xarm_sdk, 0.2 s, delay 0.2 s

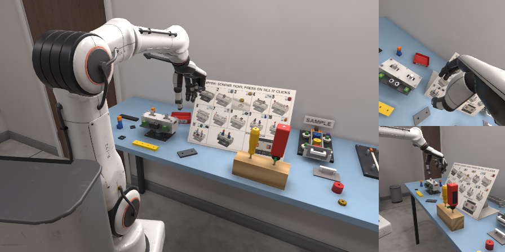R 571 -138 1030, 1 -1 -100, 93 -36 2, 74, tips 22 19 177, 33 114 178, 9 114 178, -14 57 94, -30 55 85. Base. Camera -353 -218 1391, 89 6 -46, 8 -100 2
arm.set_servo_cartesian([571.5, -138.3, 1029.5, 179.0, 0.4, 68.9])
arm.set_gripper_position(462)
arm.move_thumb(21.6, 18.8, 176.6)
arm.move_index(33.2, 114.3, 177.9)
arm.move_middle(8.9, 114.0, 177.6)
arm.move_ring(-13.9, 57.2, 93.6)
arm.move_little(-30.4, 55.4, 84.7)
base.move(0.0, 0.0, 0.0)

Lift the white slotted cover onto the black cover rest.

arm.set_servo_cartesian([620.4, -63.3, 990.6, 178.6, -0.4, 69.4])
arm.set_gripper_position(464)
arm.move_thumb(21.7, 18.6, 176.6)
arm.move_index(33.2, 114.5, 177.9)
arm.move_middle(8.8, 114.2, 177.4)
arm.move_ring(-13.9, 57.3, 92.9)
arm.move_little(-29.7, 55.5, 84.0)
base.move(0.0, 0.1, 0.0)
